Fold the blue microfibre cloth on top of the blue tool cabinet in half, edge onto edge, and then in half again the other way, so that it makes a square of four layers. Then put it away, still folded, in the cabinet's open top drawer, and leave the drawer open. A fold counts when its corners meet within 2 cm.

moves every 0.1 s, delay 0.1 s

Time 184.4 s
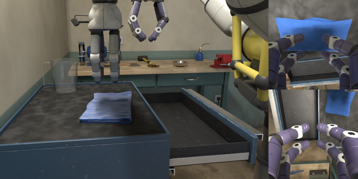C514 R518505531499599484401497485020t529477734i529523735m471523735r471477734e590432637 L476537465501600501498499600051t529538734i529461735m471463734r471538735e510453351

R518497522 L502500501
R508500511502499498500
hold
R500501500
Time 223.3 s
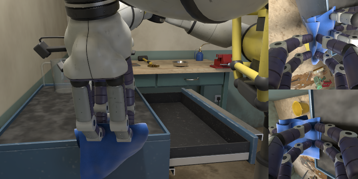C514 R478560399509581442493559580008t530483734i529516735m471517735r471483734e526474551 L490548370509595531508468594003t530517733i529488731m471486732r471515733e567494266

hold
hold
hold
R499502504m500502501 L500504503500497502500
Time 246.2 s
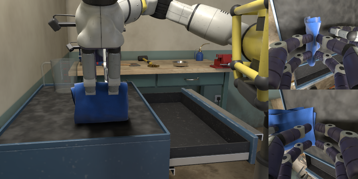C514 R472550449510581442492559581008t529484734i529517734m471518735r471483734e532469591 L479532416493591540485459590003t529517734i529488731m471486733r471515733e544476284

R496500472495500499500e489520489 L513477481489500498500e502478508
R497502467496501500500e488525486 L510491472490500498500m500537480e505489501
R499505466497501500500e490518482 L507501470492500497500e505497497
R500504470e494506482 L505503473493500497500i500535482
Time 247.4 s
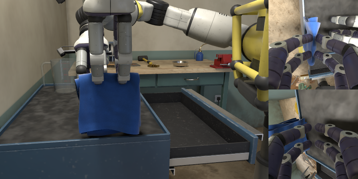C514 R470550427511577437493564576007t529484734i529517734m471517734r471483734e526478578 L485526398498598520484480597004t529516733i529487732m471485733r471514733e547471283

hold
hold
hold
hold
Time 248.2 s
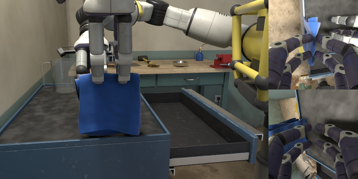C514 R470551427511576436493564576007t529484734i529517734m471517734r471483734e526478578 L485526398498598520484480597004t529516733i529487732m471485733r471514733e547471284

hold
hold
hold
hold
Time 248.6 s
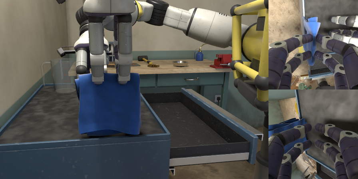C514 R470551427511576436493564576007t529484734i529517734m471517734r471483734e526478578 L485526398498598520484480597004t529516733i529487732m471485733r471514733e547471284

hold
hold
hold
hold
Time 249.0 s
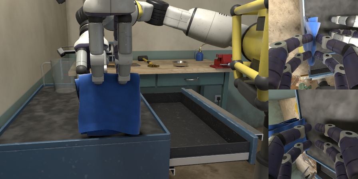C514 R470551427511576436493564576007t529484734i529517734m471517734r471483734e526478578 L485526398498598520484480597004t529516733i529487732m471485733r471514733e547471284

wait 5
L500502495499500500500
L501504491
L502505489498499500500
L502505489497499500500m500538480
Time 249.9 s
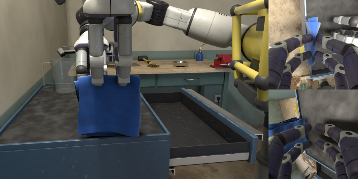C514 R470551427511576436493564576007t529484734i529517734m471517734r471483734e526478578 L486527395497598519484481597004t529516733i529487732m471485733r471514733e549472282

L502506490496500499500
R500500500 L502509492496500499500
L501511493496500499500
L501512495496499499500i500536481
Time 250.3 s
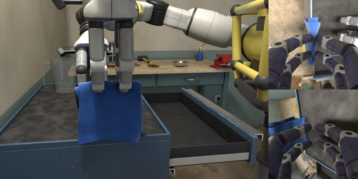C514 R470551427511576436493564576007t529484734i529517734m471517734r471483734e526478578 L486531391498599514484486598004t529516733i529487732m471485733r471514733e549473282

L501513496496499499500
L501514496e500500500
L500514496498500500500e501501499
L500512497e501503498
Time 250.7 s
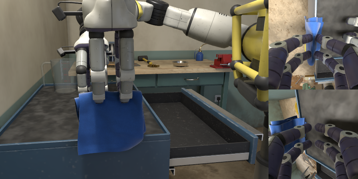C514 R470551427511576436493564576007t529484734i529517734m471517734r471483734e526478578 L487536389499599510484490598004t529516733i529487732m471485733r471514733e548474282

L500508499e500503499
Le501500499
hold
hold
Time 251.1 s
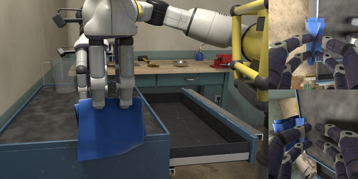C514 R470550427511576436493564576007t529484734i529517734m471517734r471483734e526478578 L487538389499600510484490598004t529516733i529487732m471485733r471514733e548474281

hold
hold
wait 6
R502502495500500501500 L501502496503500501500
R504503491500500502500 L502503492507500501500
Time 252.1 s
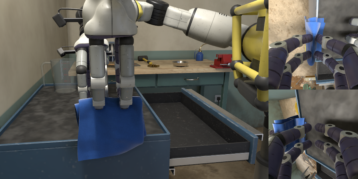C514 R470551426510576436492564576007t529484734i529517734m471517734r471483734e526478578 L487539389498599511484489598004t529516733i529487732m471485733r471514733e549475280

R506504487500500502500 L502504489509500501500
R505503487499500502500 L501504490509500501500
R504503489 L501503493507499501500
R504503489 L501503493506499501500
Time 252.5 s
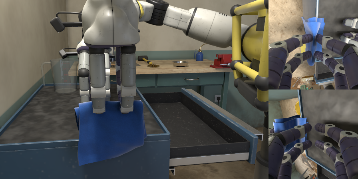C514 R472552421508576436491565576007t529484734i529517734m471517734r471483734e526478576 L487540385497597523485477596004t529516733i529487732m471485733r471514733e557483273

R504503488 L501503494505500501500
R504504487e500496490 L501504494504500501500
R504503487e499497488 L501503495504499500500
R504502488 L501503495505499500500
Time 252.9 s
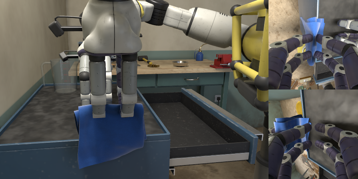C514 R474554416509576436491565576007t529484734i529517734m471517734r471483734e526477571 L488541383496596529485471594003t529517734i529488732m471485733r471514733e562488269

R503503488 L501503494505500501500
R503503487 L501504494505500501500
R504503487 L501504495505499501500
R503503488 L501504495505499501500
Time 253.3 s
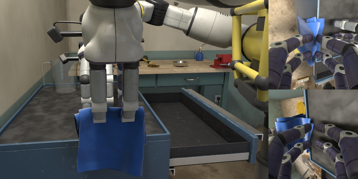C514 R476555410509576436491565576007t529484734i529517734m471517734r471483734e525478567 L488543381494593536485464592003t529517734i529488732m471485733r471514733e568493265

R503503488 L501504494505500501500
R503503487 L500504494505500501500
R503503488 L500504495505500500500
R503503489 L501504496505499500500
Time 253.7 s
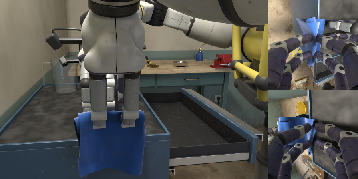C514 R477556405509576436491565576007t529484734i529517734m471517734r471483734e524478563 L488544379494591542486458589003t529517734i529488732m471486733r471515733e573498262

R502502493
L501501498
hold
L500500500500500500500
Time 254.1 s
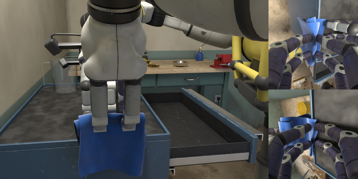C514 R477557403509576436491565576007t529484734i529517734m471517734r471483734e524479561 L489545379493589544485455588003t529517734i529488732m471486733r471515733e576500261

hold
hold
hold
hold
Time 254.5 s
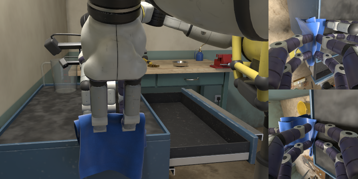C514 R477557403508576436491565576007t529484734i529517734m471517734r471483734e524479561 L489545379493589544485455588003t529517734i529488732m471486733r471515733e575500261

hold
hold
hold
hold
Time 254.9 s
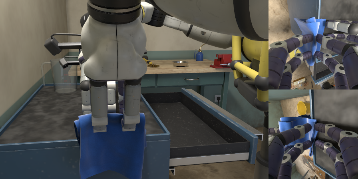C514 R477557403508576436491565576007t529484734i529517734m471517734r471483734e524479561 L489545379493589544485455588003t529517734i529488732m471486733r471515733e575500261

hold
hold
hold
hold
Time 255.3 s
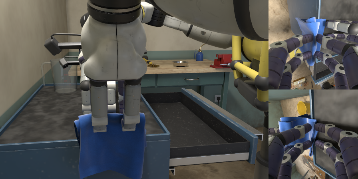C514 R477557403508576436491565576007t529484734i529517734m471517734r471483734e524479561 L489545379493589544485455588003t529517734i529488732m471486733r471515733e575500261

hold
hold
hold
hold
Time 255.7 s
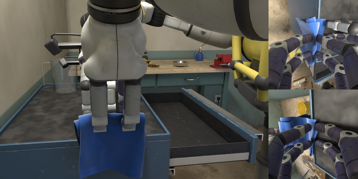C514 R477557403508576436491565576007t529484734i529517734m471517734r471483734e524479561 L489545379493589544485455588003t529517734i529488732m471486733r471515733e575500261

R499497497497502497500 L500499499503500501500
R498495494495503495500 L500499499505500501500
R497497492494505493500e497512503 L500499498507500501500
R497499490494506493500 L500499497508500501500
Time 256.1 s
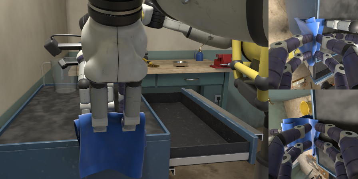C514 R477555401510572431498569572007t529484734i529517734m471517734r471483734e523482562 L488545379492587549486450586003t529517734i529488731m471486733r471515733e579502260

R498501489495506494500 L501499497507500501500
R499502490496506494500 L500499498506499501500
R500505493499503497500 Lr500461479
R499507497501500499500
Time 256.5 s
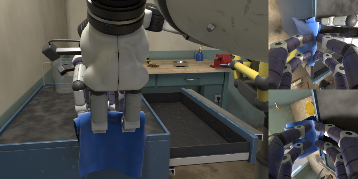C514 R476556397511568427509572569007t529484734i529517734m471517734r471483734e523485561 L489544378491583556487444581003t529517734i529488731m471486733r471515733e583506258

R500507499502499500500 L500500500501500500500
R499506500503499500500
R500504500503499501500
hold
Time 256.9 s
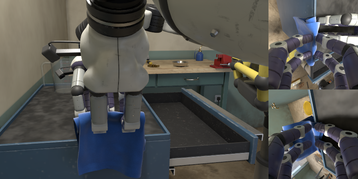C514 R476558397512570430508570571006t529484734i529515734m471517734r471483734e522486559 L489544378491582556487443581003t529517734i529488731m471486733r471515733e584506258

Ri500502501
hold
hold
hold
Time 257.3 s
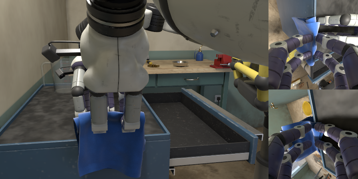C514 R476559397511571430508569572006t529484734i529516734m471517734r471483734e523485558 L489544378491582556487443581003t529517734i529488731m471486733r471515733e584506258

Ri500503501m500500501
hold
hold
R500499502499496501500i500502501 L500498500
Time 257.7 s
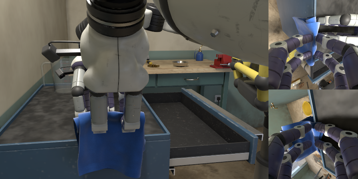C514 R476559397511571430508569572007t529484734i529517734m471516735r471483734e523485558 L489544378491582556487443581003t529517734i529488731m471486733r471515733e584506258

R501496504497491504500m500501500 L501496499
R502494505496488506500i500502501 L500495499
R505493504496487507500i500500501 L500496499
R508495500496487506500i500499500e498511500 L500497499
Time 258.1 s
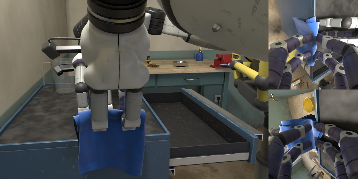C514 R478556399517569429490572568009t529484734i529518735m471517735r471483734e521491560 L489542378491582556487443581003t529517734i529488731m471486733r471515733e584506258

R510500497497489504500
R508504496498492502500i500499499
R503507499
R500507502 L500500501499500500500
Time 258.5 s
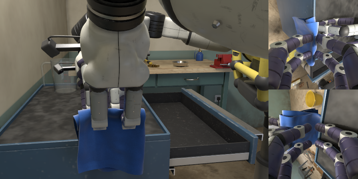C514 R481557398522567430479574564008t529484734i529517735m471517735r471483734e521494559 L489542378491582556487443581003t529517734i529488731m471486733r471515733e584506258

R499506504501500500500 L500499502
R499504505503500500500 L500498504498500499500
R499504505505501499500 L499498504497500499500
R499503505506503500500 L499498505497500499500
